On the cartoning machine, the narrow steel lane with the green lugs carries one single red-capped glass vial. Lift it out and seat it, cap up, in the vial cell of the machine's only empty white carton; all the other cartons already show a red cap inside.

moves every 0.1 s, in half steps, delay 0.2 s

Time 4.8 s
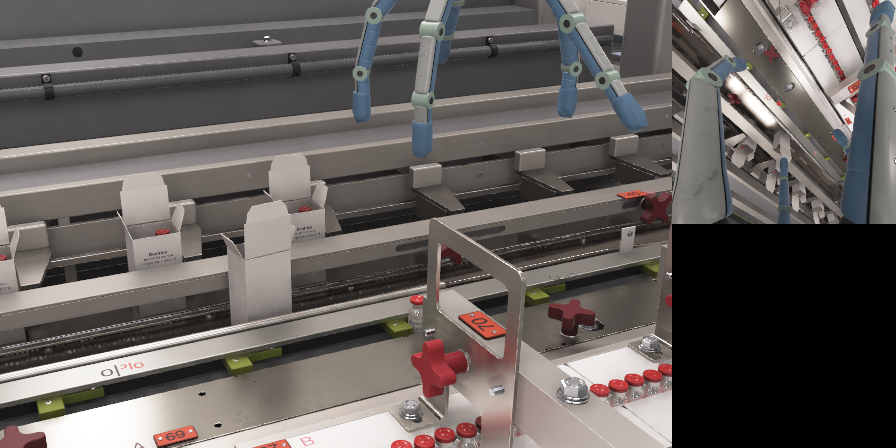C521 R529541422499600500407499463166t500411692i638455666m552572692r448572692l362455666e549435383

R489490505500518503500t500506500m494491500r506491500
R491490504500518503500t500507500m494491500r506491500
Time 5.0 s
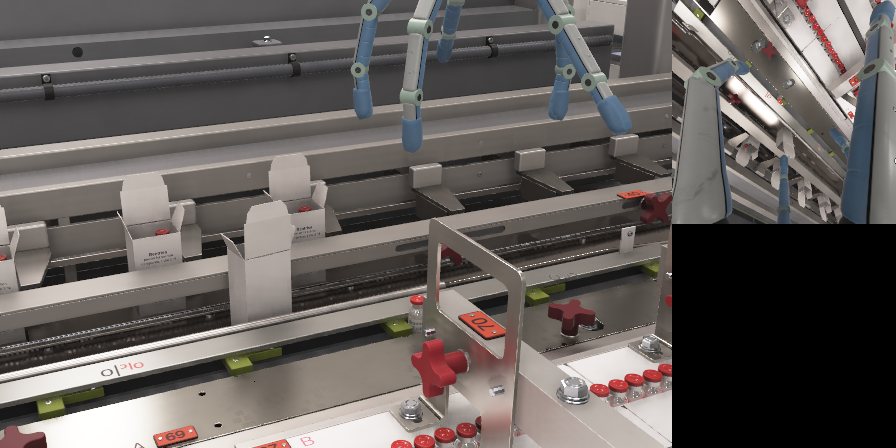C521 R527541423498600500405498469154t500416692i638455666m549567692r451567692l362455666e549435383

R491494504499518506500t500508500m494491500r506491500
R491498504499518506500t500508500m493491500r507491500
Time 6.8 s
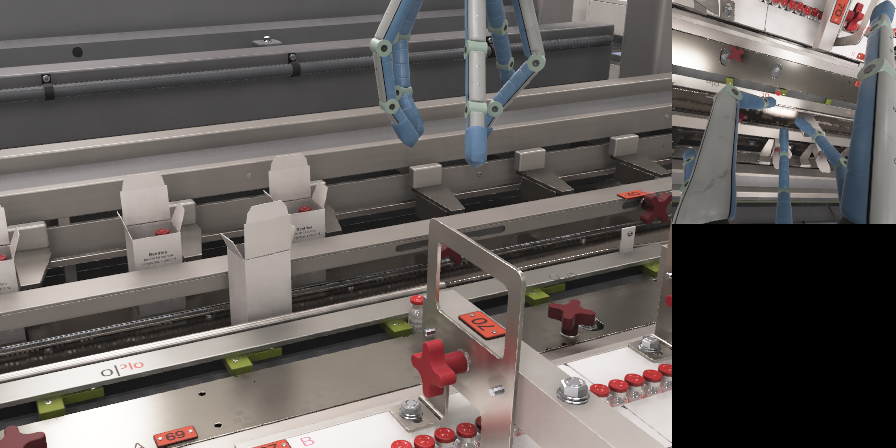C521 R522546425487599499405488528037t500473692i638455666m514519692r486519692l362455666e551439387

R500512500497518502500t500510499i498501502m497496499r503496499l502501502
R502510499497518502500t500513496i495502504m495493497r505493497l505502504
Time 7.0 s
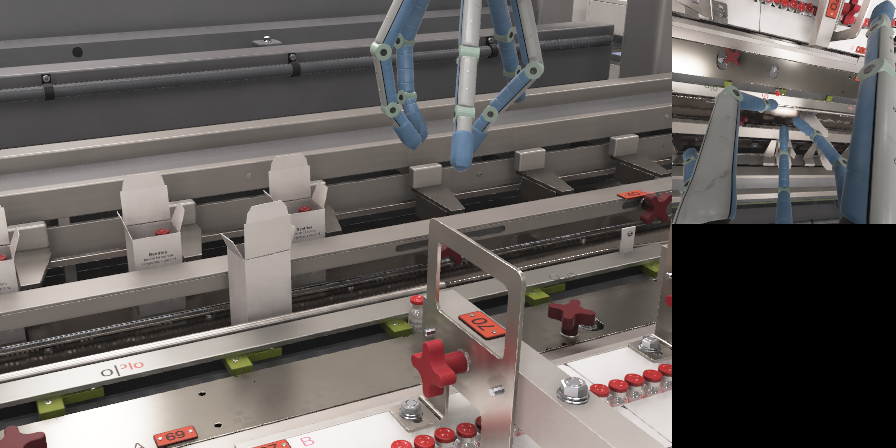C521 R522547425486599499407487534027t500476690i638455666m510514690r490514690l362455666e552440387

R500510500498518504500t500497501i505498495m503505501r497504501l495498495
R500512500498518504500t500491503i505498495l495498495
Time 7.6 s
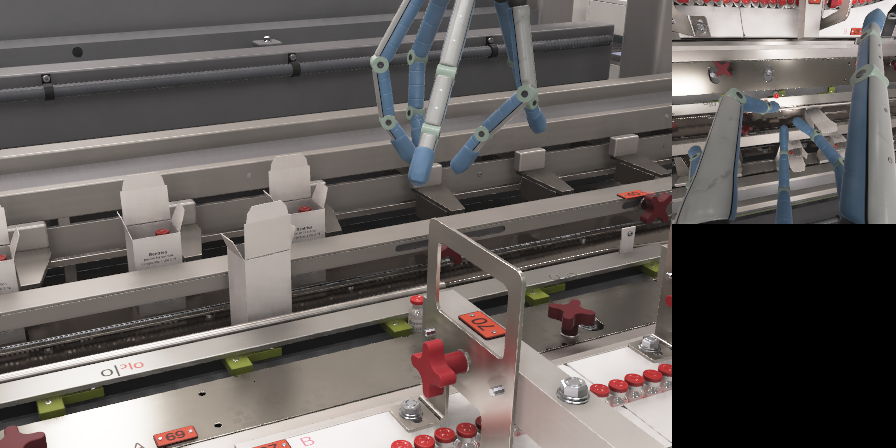C521 R522550425482598498416486552030t500478691i634456669m513517691r488517691l366456669e554442389

R500512500497518502500
R500512500498518504500
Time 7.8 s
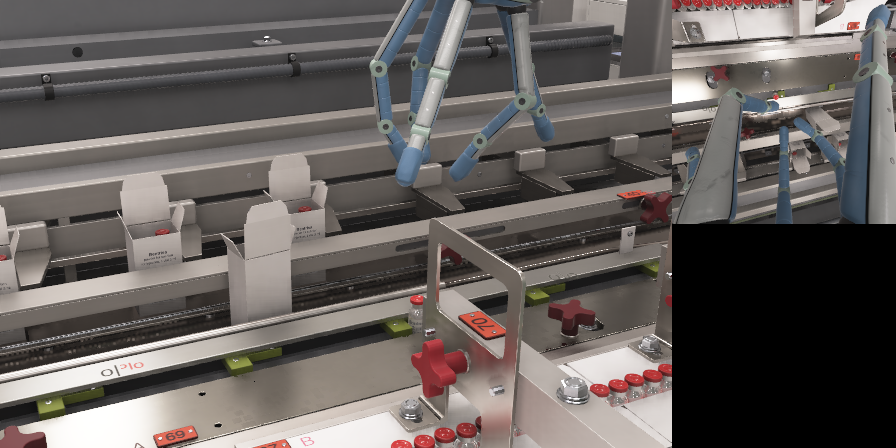C521 R522552425481598498419486557032t500478691i636456668m513518691r487517691l364456668e554443389

R500512500498516504500
R500514503497516502500
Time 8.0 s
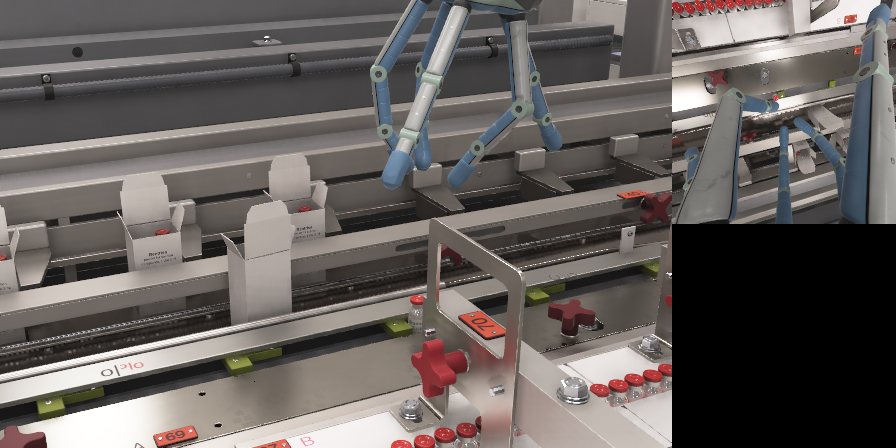C521 R522553425480598498424486563032t500478691i636456667m513518691r487517691l364456667e554444390

R500516503495518503500
R498518501495518503500
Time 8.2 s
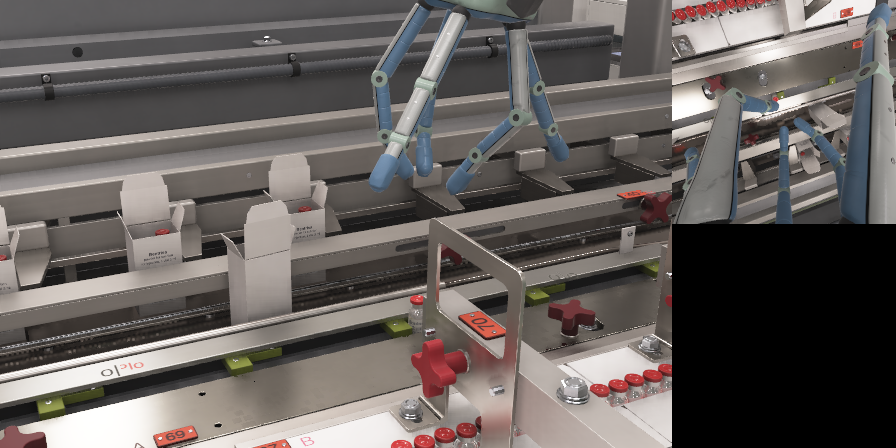C521 R522555425479598498428486568032t500478691i637456667m513518691r487517691l363456667e555444390

R500524500497514502500
R498534501498510501500
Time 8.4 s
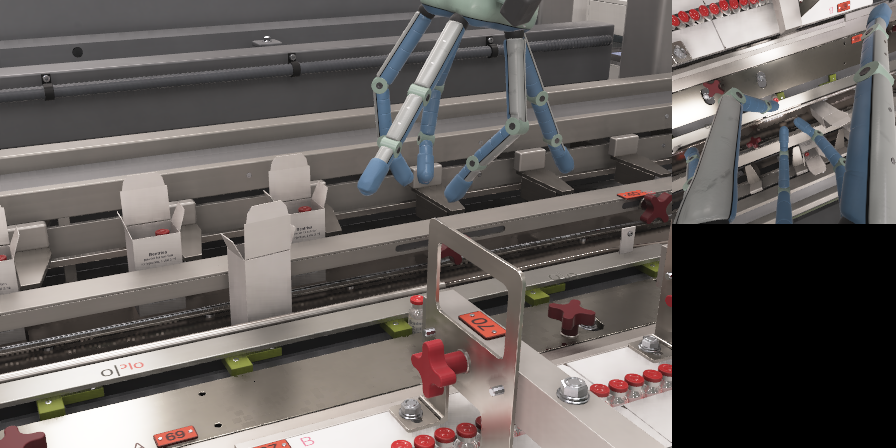C521 R522556426478597498433486573032t500478691i637456667m513518691r487517691l363456667e556446391

R498544501
R500550500
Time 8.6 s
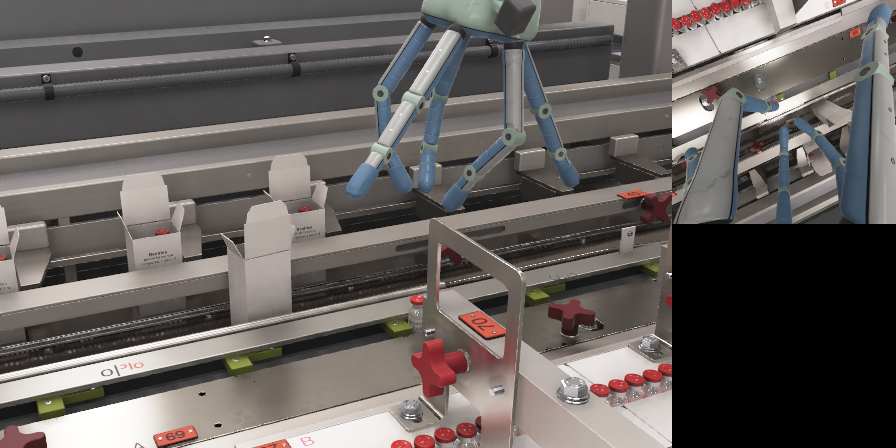C521 R522559426477597498437487577032t500478691i637456667m513518691r487517691l363456667e556448392

R502552499
R500550500
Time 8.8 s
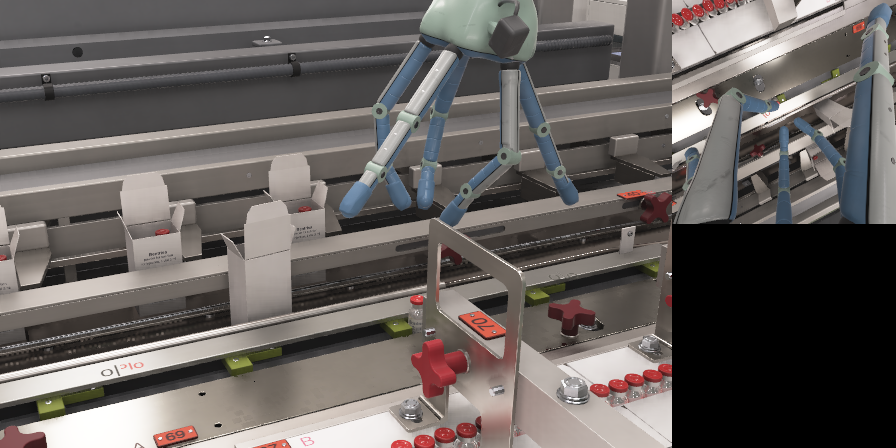C521 R521563426477597498439487578032t500478691i637456667m513518691r487517691l363456667e556451393

R498542501
R500534500
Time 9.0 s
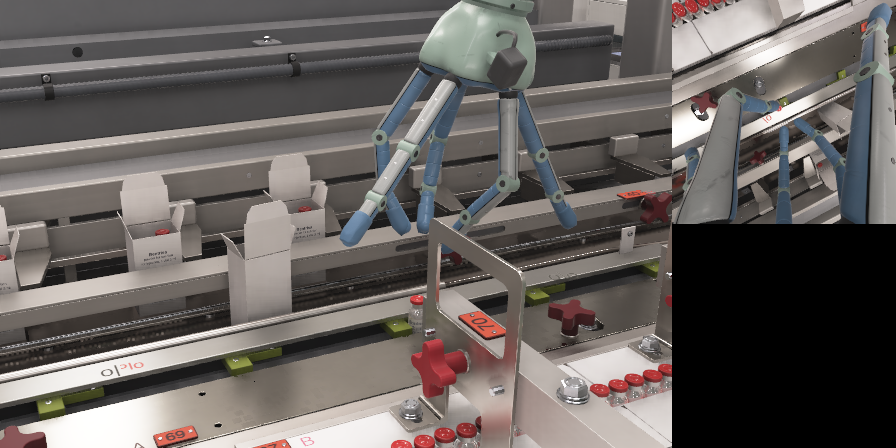C521 R522569426477597497439488578032t500478691i637456667m513518691r487517691l363456667e555455394

R502524499
R502514499
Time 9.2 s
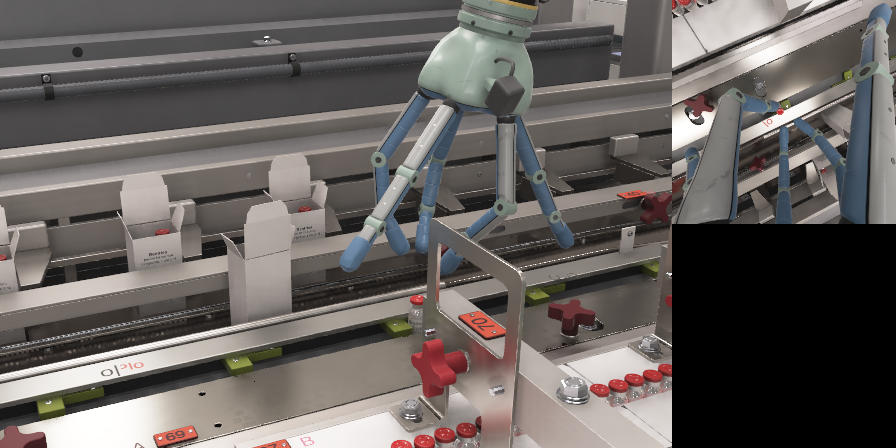C521 R521574426477597497439487578032t500478691i637456667m513518691r487517691l363456667e555459395

R500506500
hold
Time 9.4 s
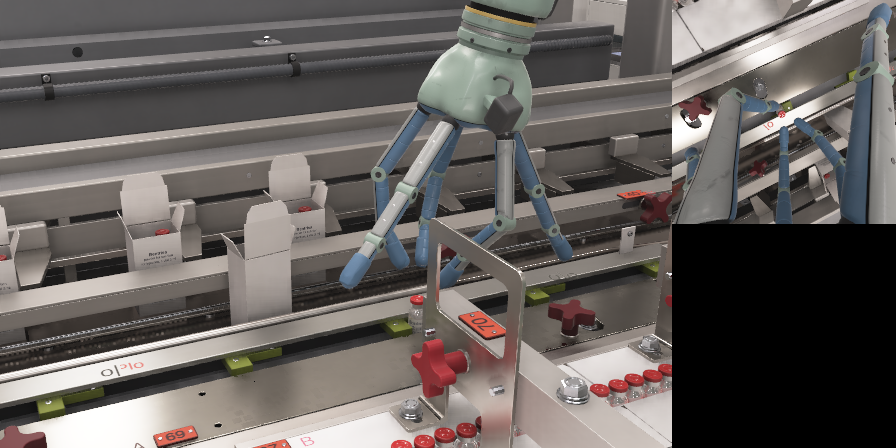C521 R521577426477597498439487578032t500478691i637456667m513518691r487517691l363456667e555461396

hold
R496502508
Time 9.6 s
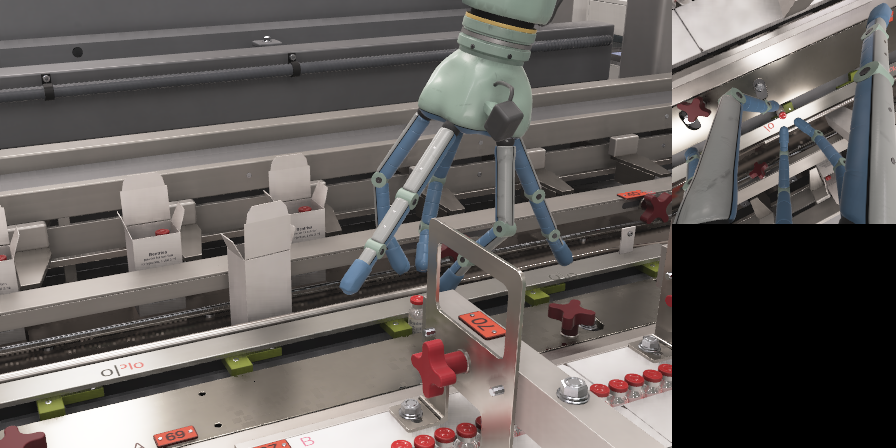C521 R521577426476597498439487578032t500478691i637456667m513518691r487517691l363456667e555462396

R493508515
R493522515
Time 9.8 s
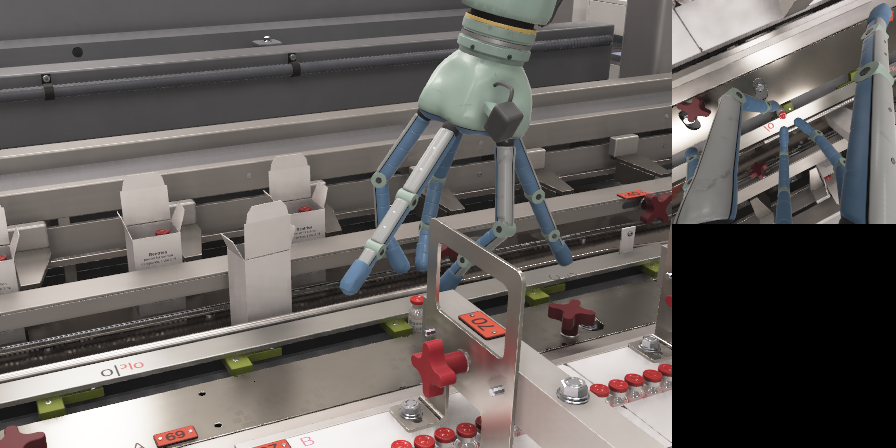C521 R521577426476597498439487578032t500478691i637456667m513518691r487517691l363456667e555462396

R496532508
R498532504
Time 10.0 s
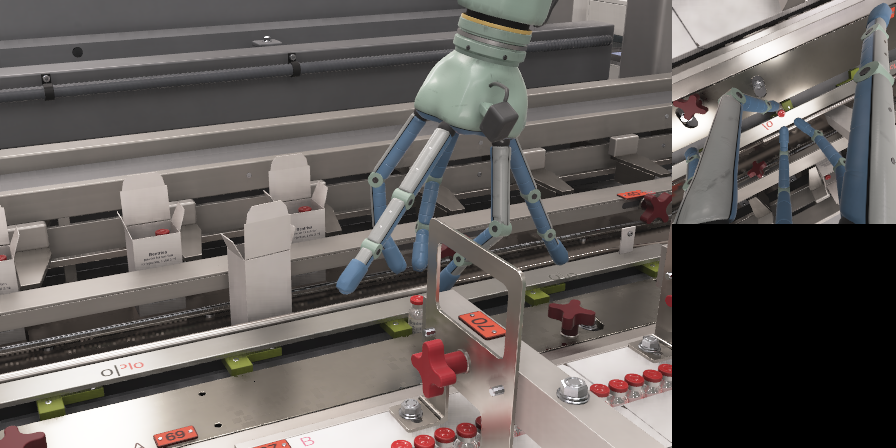C521 R521578427477597498439487578032t500478691i637456667m513518691r487517691l363456667e554463396

R500526503t500502500i502499498m499499500r501499500l498499498
R500516503i501500499l499500499
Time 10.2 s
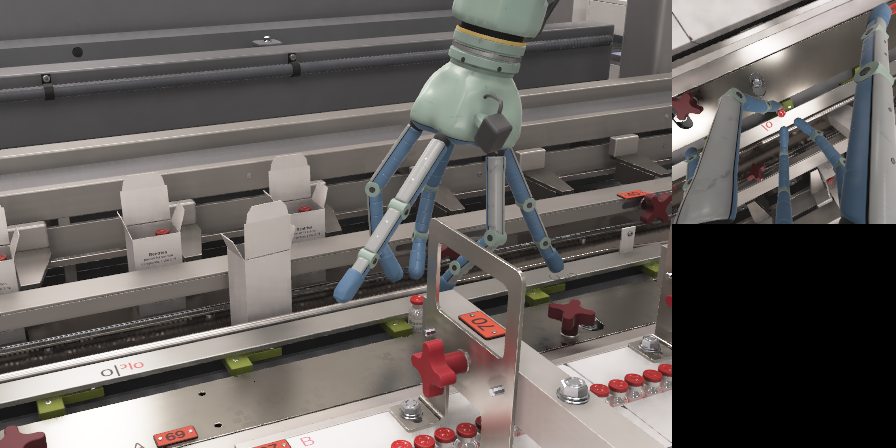C521 R520581428477597497439487578032t500478691i637456667m513518691r487517691l363456667e554467398

R500508500t500504499i498501502m498497499r502497499l502501502
R500504500t500499500i502500498m500501500r500501500l498499498
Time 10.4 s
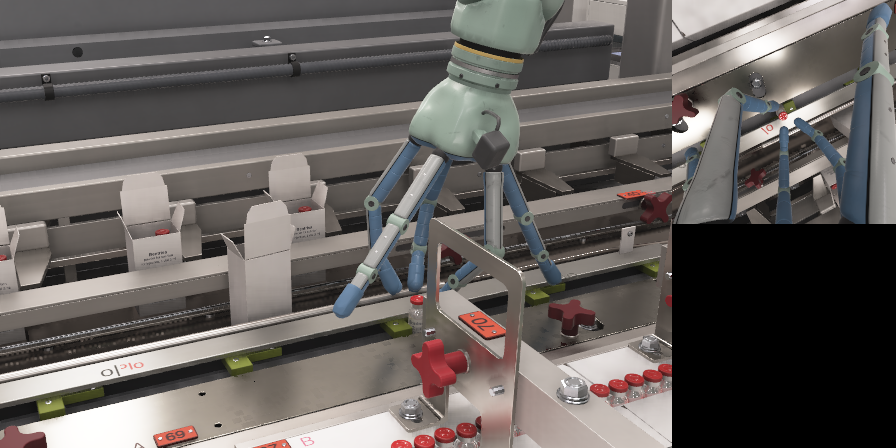C521 R520584429477597497439487578031t500478691i637456667m513518691r487517691l363456667e553469398

Rt500503499i501500499m498498499r502498499l499500499
Rt500500501i504499496m500500501r500500501l497499497
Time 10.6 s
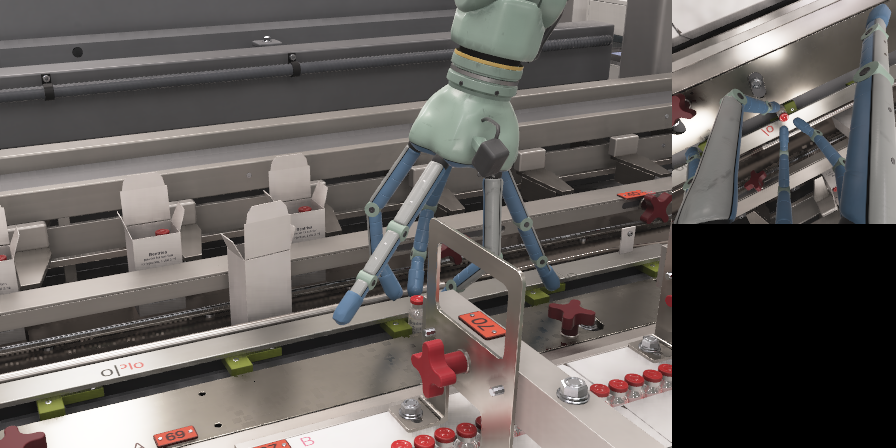C521 R520585429477597498439487578028t500480691i635456669m512517691r488516691l365456669e553470398

Rt500503501m498498501r502498501
Rt500503501m498498501r502498501
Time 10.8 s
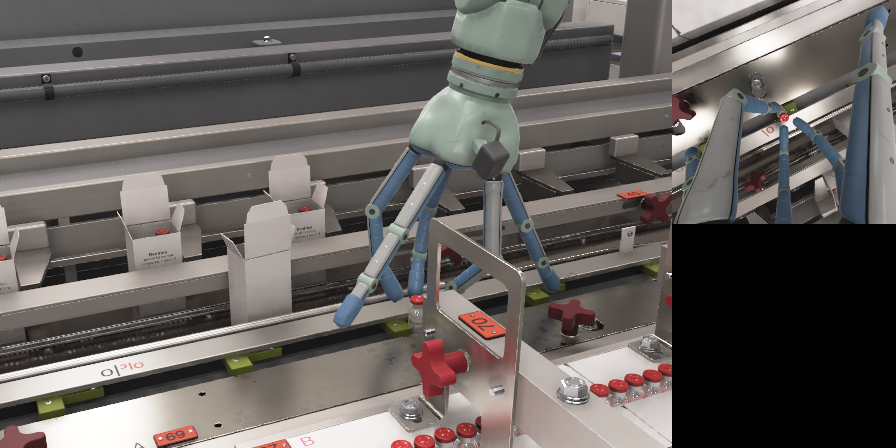C521 R520586429476597498439487578028t500480691i635456669m512516691r488516691l363456667e553470398

Rt500505500m497496500r503496500
Rt500506500m497496500r503496500
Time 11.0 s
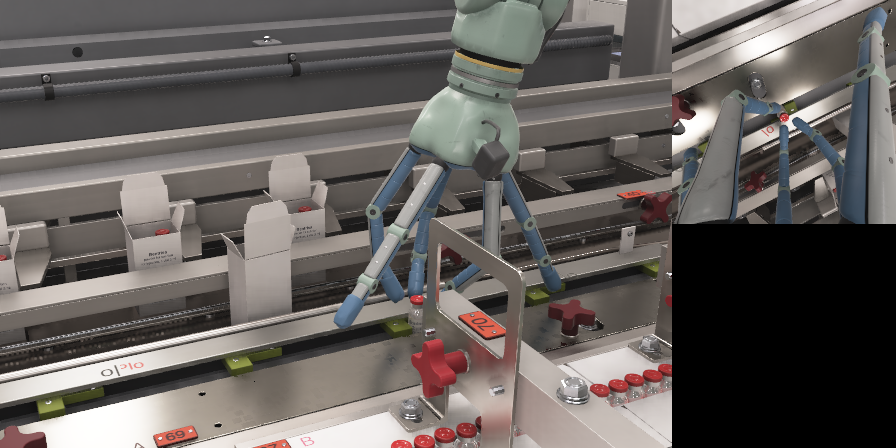C521 R520586429476597498439487578026t500481691i634456669m511516691r489515691l363455666e553470398

Rt500505500m497496500r503496500
Rt500505500m497496500r503496500
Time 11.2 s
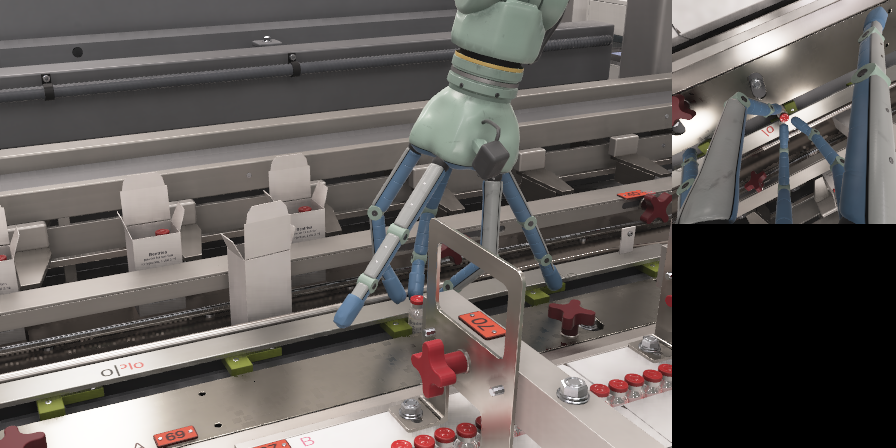C521 R520586429476597498439487578020t500485692i635456669m510513691r491513691l362455666e553470398

Rt500502500m497496500r503496500
Rt500503499m499498499r501498499
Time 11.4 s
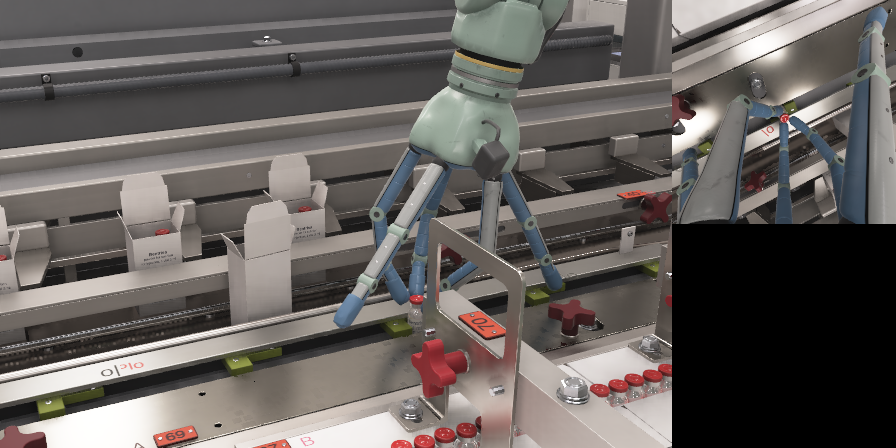C521 R520586429476597498439487578014t500488692i635456669m508511692r492511692l362455666e553470398

Rt500506497i500500499m498497498r502497498l504501504
Ri498501502l507502506
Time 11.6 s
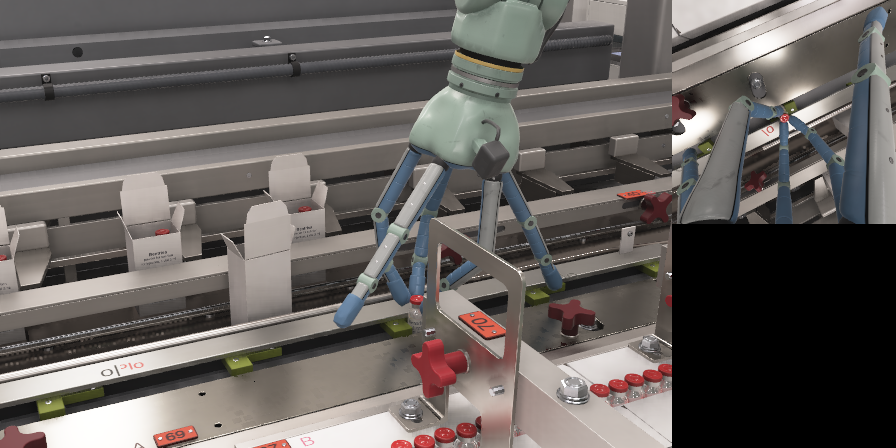C521 R520586429476597498439487578012t500488692i635456669m507510692r493509692l362455666e553470398

Rt500505498i497501502l507502506
Ri499500500m497496498l505502504
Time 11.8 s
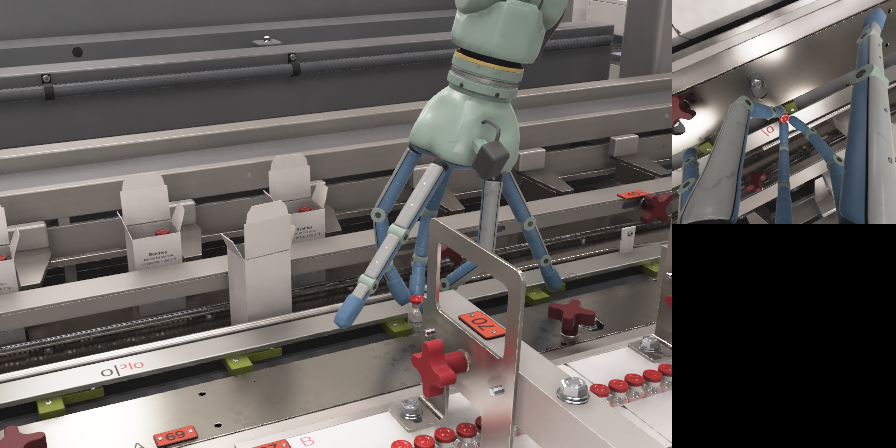C521 R520586429476597498439487578011t500489692i632457671m508510692r493510692l364456668e553470398

R500496500i499500501l506502505
R500484500i493502505l506502505
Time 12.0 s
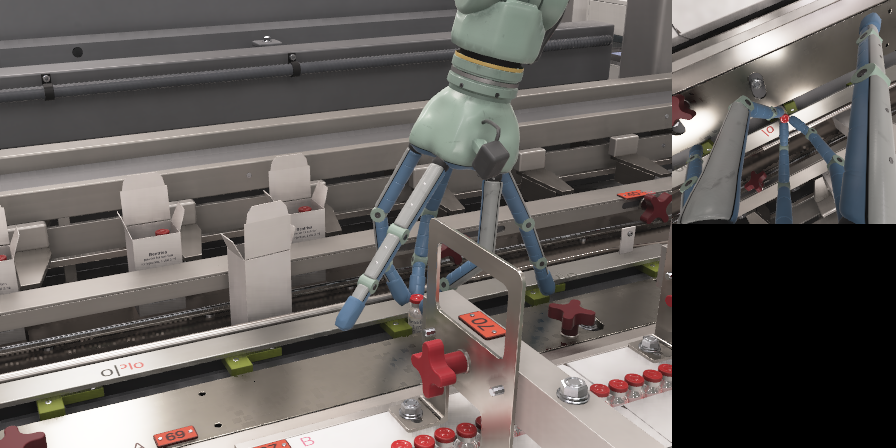C521 R520586429476597498439487578011t500490691i630458673m508510692r493510692l369457672e553470398

R499468498500502500500
R498450497500510500500i499500500
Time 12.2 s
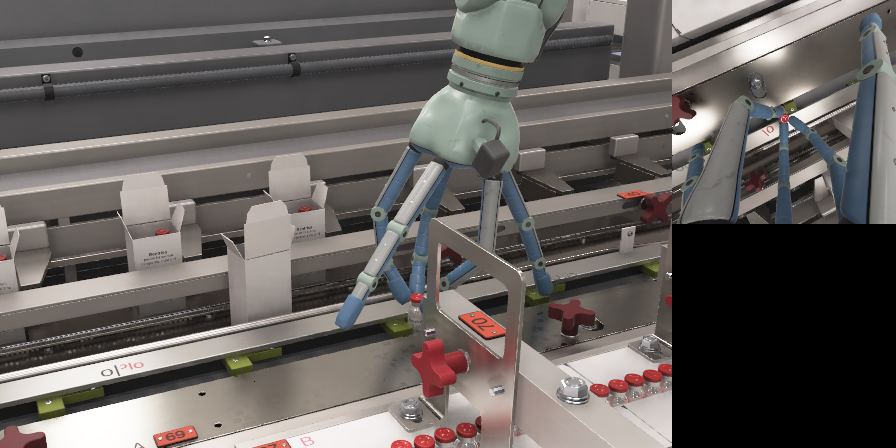C521 R520585429476597498439487578011t500489692i631457672m507510691r493510692l372458675e553470398

R495438493497518500500
R490436492493528497500
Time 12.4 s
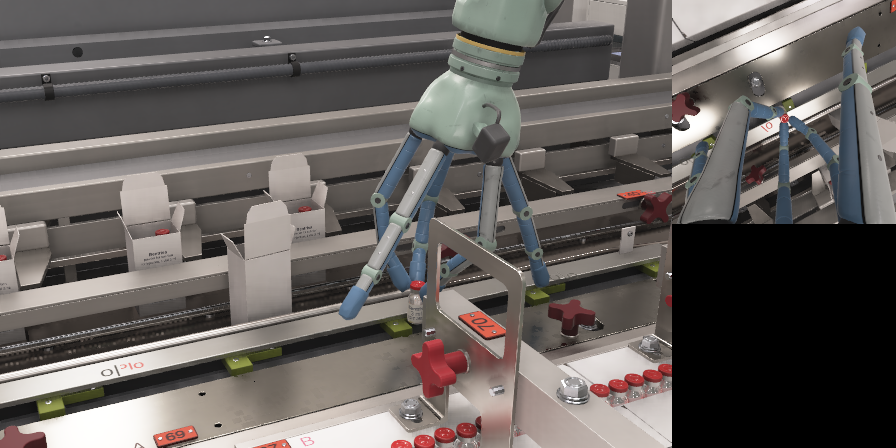C521 R520581429476597499440486579011t500489692i619461682m507510691r493510692l375459677e554467398

R482438495493532497500
R475446496493534497500
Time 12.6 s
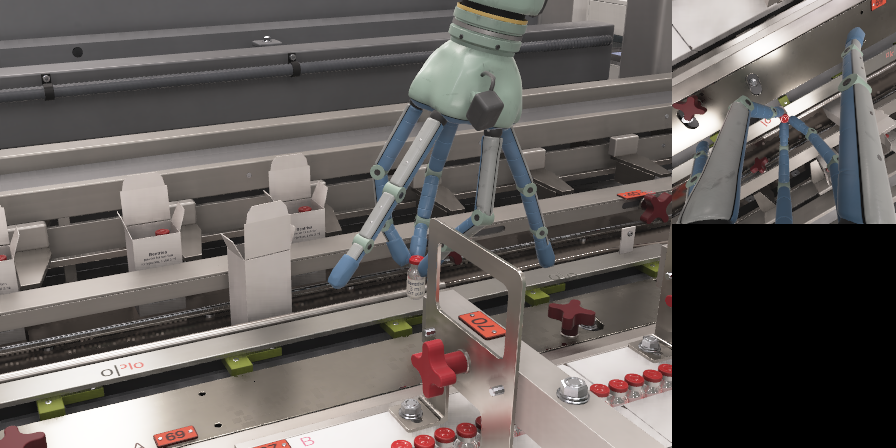C521 R519574428476597500447487584011t500489692i621461680m507510691r493510691l375459677e554461396

R470452499494536499500
R466458504496536498500
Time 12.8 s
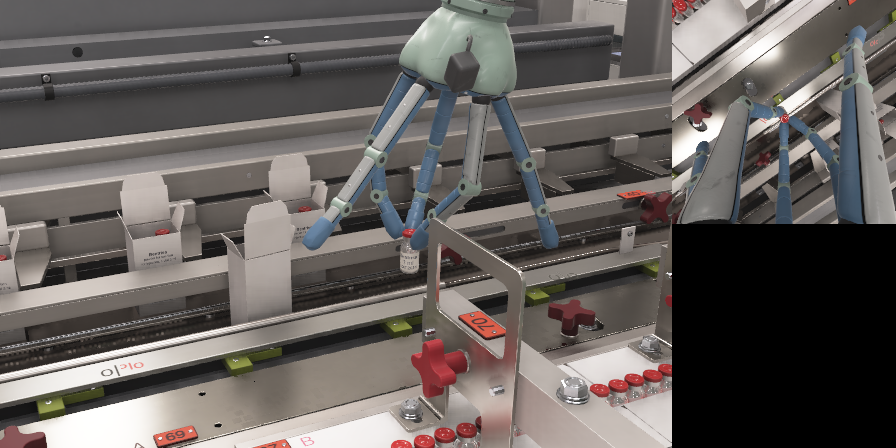C521 R517567427477597500457490590011t500489692i622460680m507510691r493510691l375460677e552456393

R465464505496536498500
R465468505494536499500
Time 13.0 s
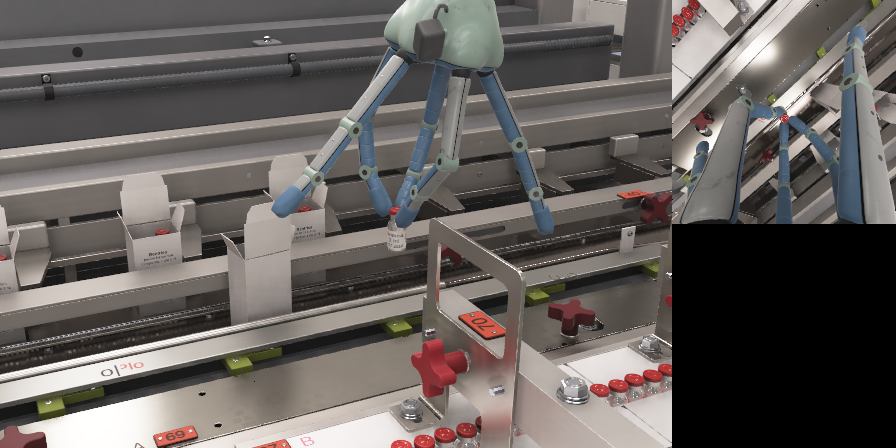C521 R514562428478597502470491595011t500489692i622460680m507510691r493510691l375460677e550452391

R463472507496536501500
R460474509496536501500
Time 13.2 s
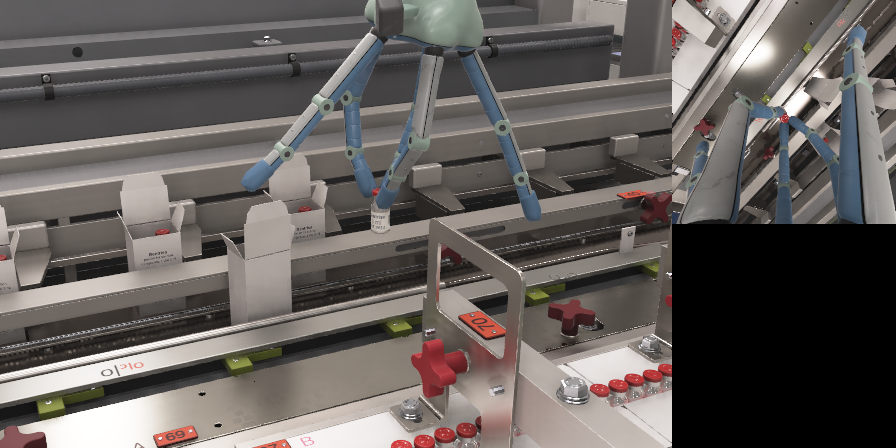C521 R510559428479598504483493598011t500489692i622460680m507510691r493510691l375460677e547450390

R457476508496536501500
R458480510496536501500
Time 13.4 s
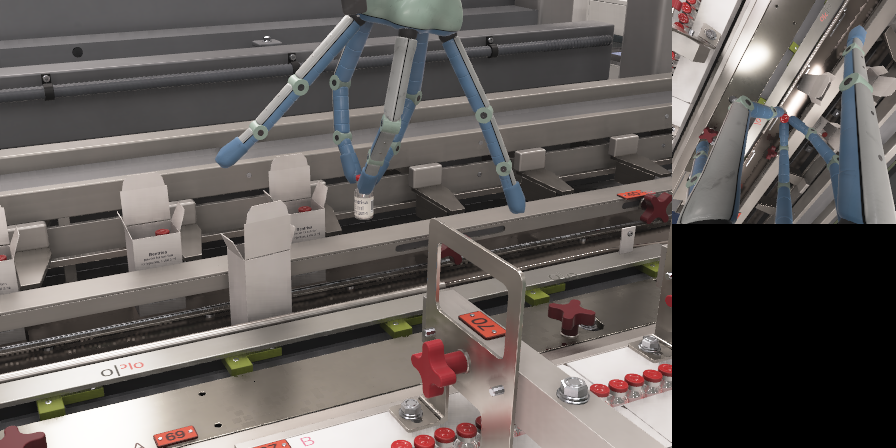C521 R506556429480598505496495600011t500489692i622460680m507510691r493510691l375460677e545449389

R456480514498536501500
R453482513498536501500
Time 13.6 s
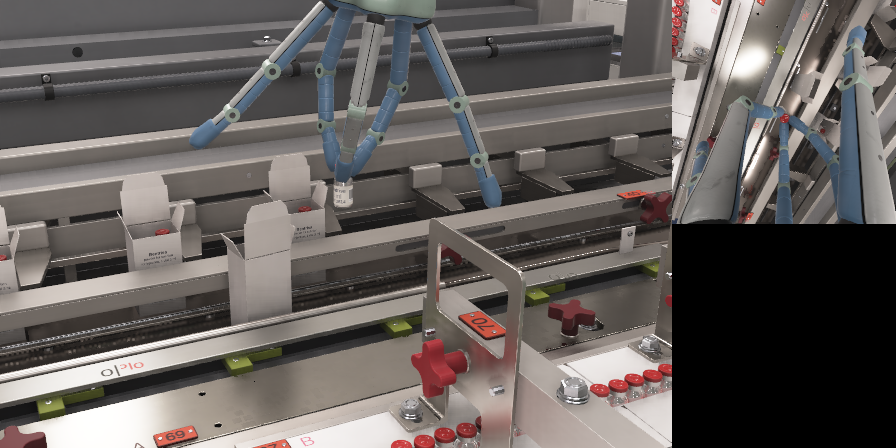C521 R502553430481598505510497599011t500489692i622460680m507510691r493510691l375460677e542449388

R450486513497536502500
R449490514497538502500
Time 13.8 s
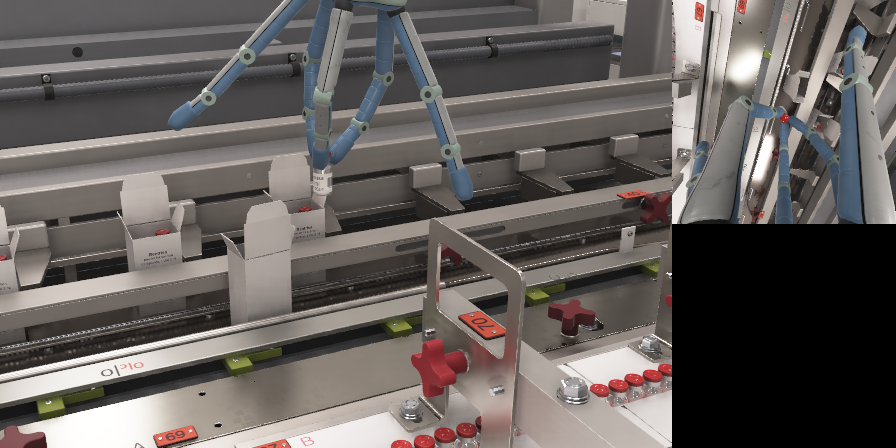C521 R497551432481598507523497597011t500489692i622460680m507510691r493510691l375460677e539450388

R445490519500536503500
R441500517500532503500
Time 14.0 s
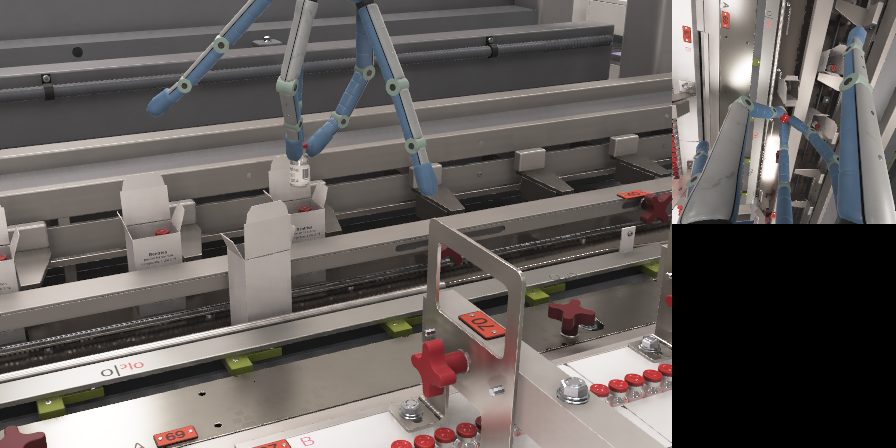C521 R492550433482598508536499593011t500489692i622460680m507510691r493510691l375460677e536452388

R447510515500526503500
R464518511500518503500
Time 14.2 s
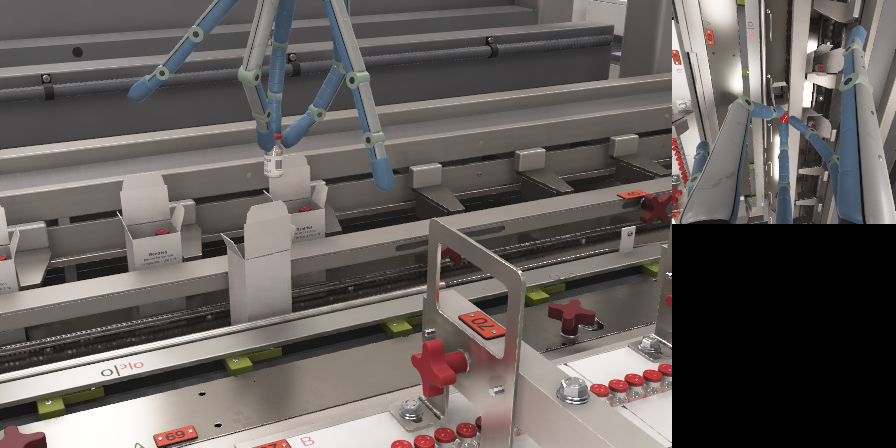C521 R486549435483598510548500588011t500489692i622460680m507510691r493510691l375460677e532456388

R482518505501512502500
R494510502
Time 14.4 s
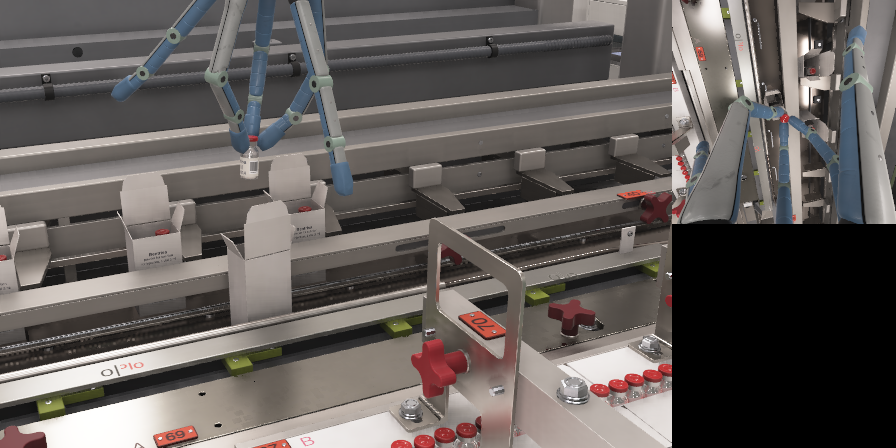C521 R481550437483598511555501583011t500489692i622460680m507510691r493510691l375460677e528463389

hold
R500502500
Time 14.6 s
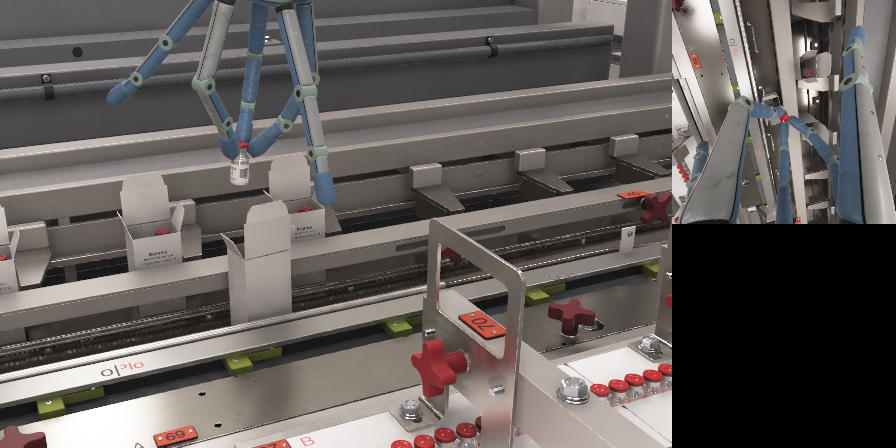C521 R480552437483598511558501581011t500489692i622460680m507510691r493510691l375460677e526468389

hold
R500502500
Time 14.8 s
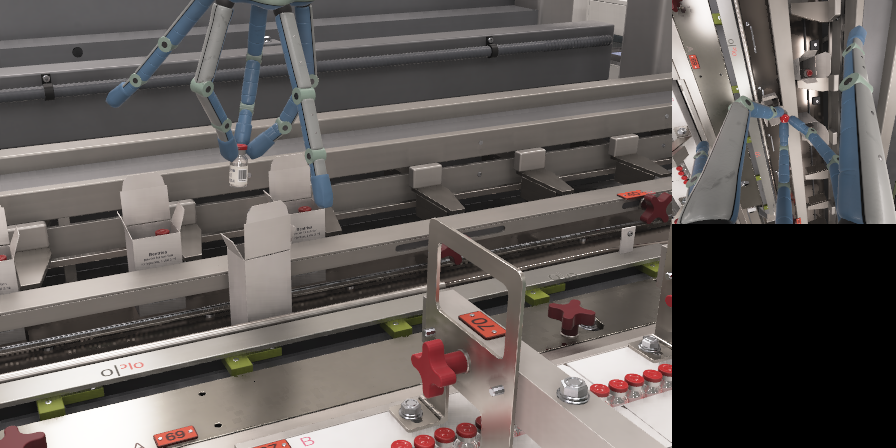C521 R479552437483598511559500581011t500489692i622460680m507510691r493510691l375460677e525468389

R502508499
R500518497
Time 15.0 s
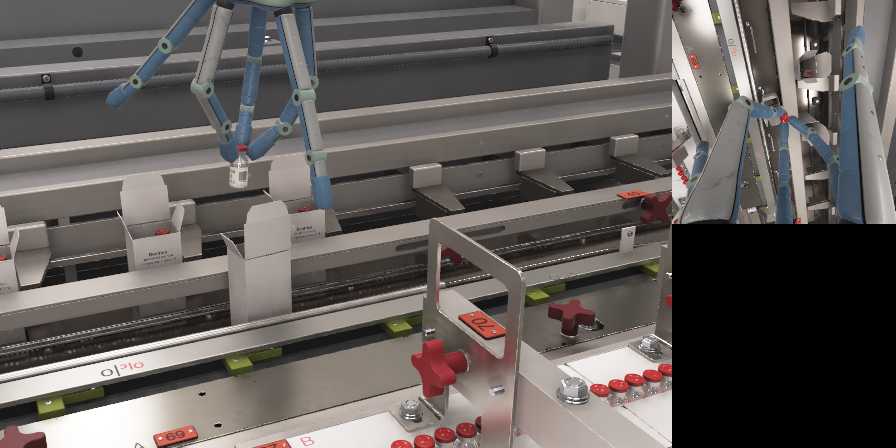C521 R479552437483598511558500581011t500489692i622460680m507510691r493510691l375460677e526468389

R500526497499500498500
R502532499
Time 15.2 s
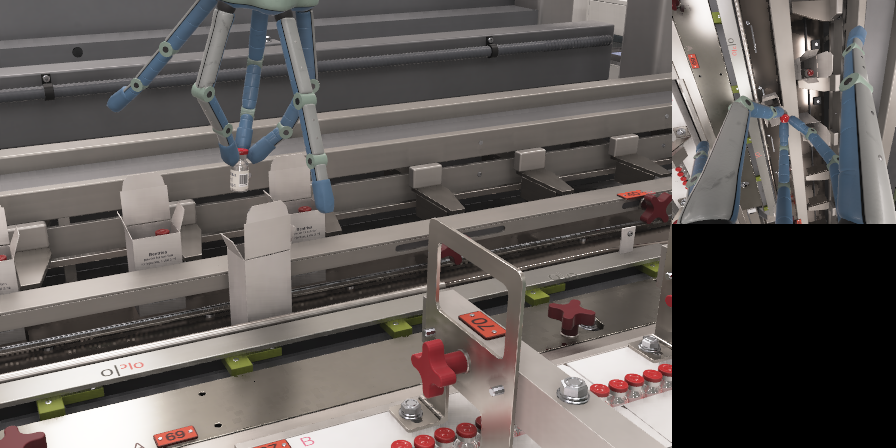C521 R480553437483598511558501581011t500489692i622460680m507510691r493510691l375460677e526468389

R503536498497500500500
R505536494496500498500
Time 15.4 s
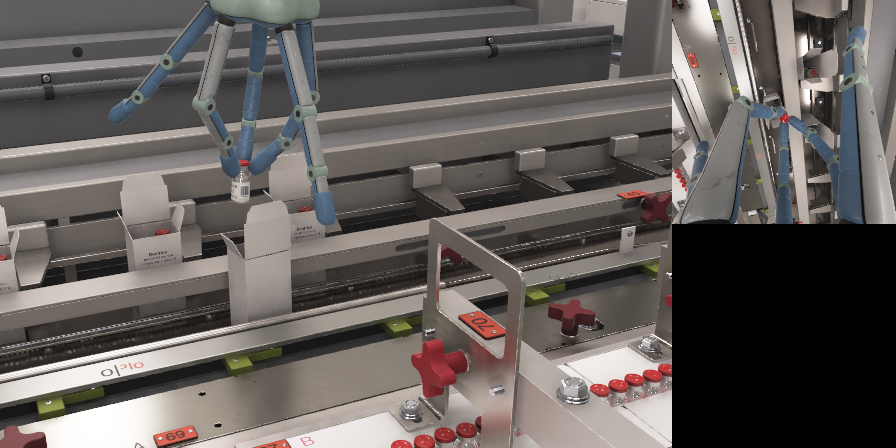C521 R480556437484598511558501581011t500489692i622460680m507510691r493510691l375460677e525470389

R504536495
R503536493499498498500
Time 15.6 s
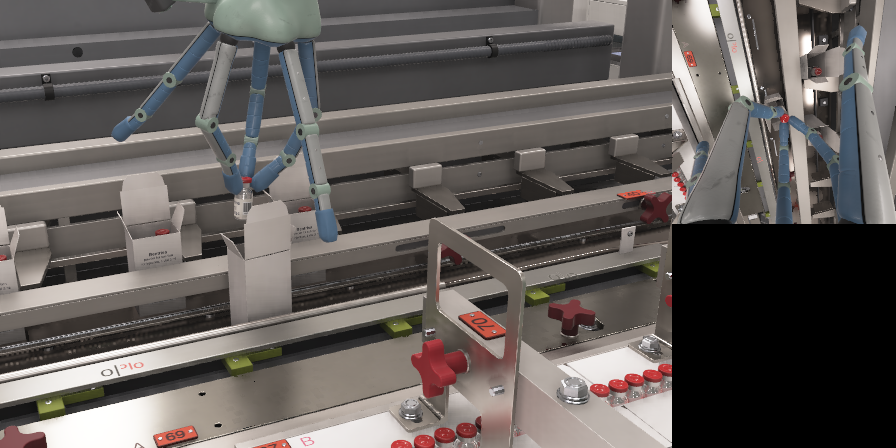C521 R480560436484598510558501581011t500489692i622460680m507510691r493510691l375460677e525473389

R505530494499498498500
R502526496499500498500
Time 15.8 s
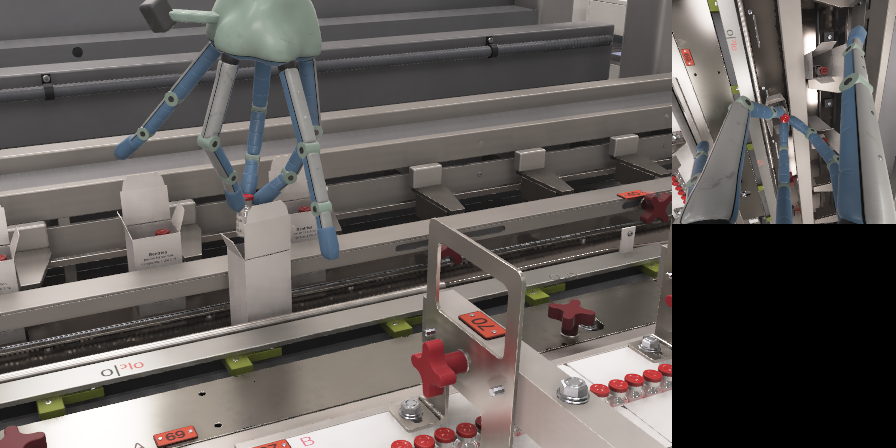C521 R481564435485599509558502581011t500489692i622460680m507510691r493510691l375460677e525476389

R502522496
R502518496499500498500m497497499r503497498
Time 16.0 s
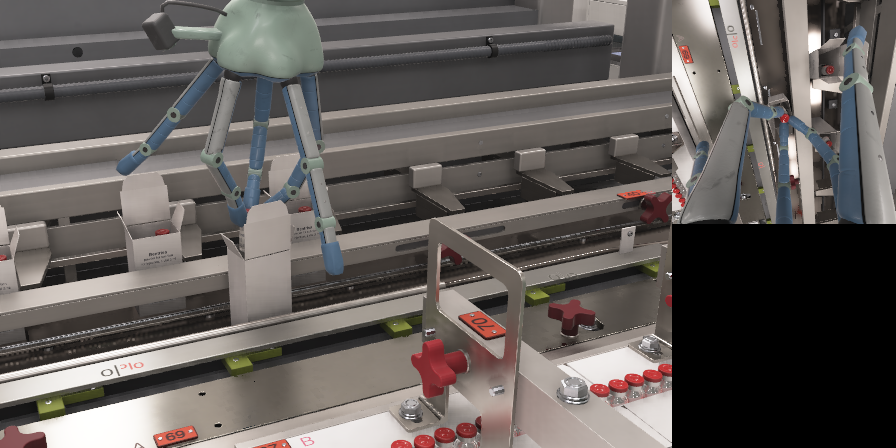C521 R481567435486599508558502582011t500489692i622460680m507510691r493510691l375460677e525478389

R502512499
R500508500
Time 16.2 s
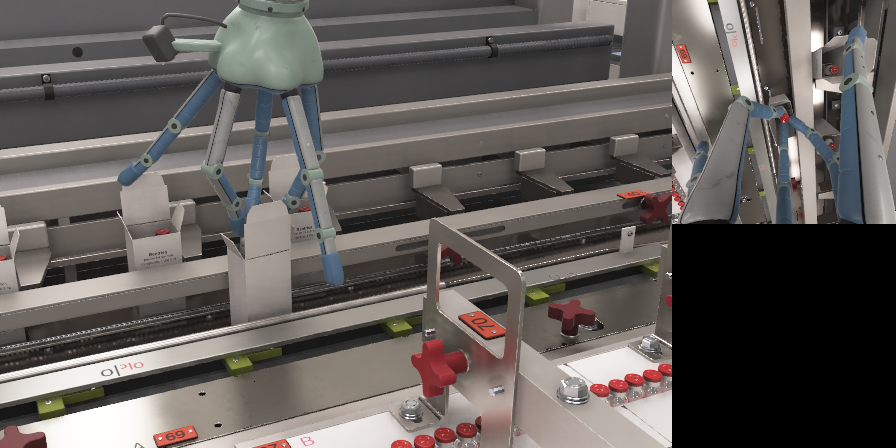C521 R481569434486599508558502581011t500489692i622460680m507510691r493510691l375460677e525479389

hold
hold
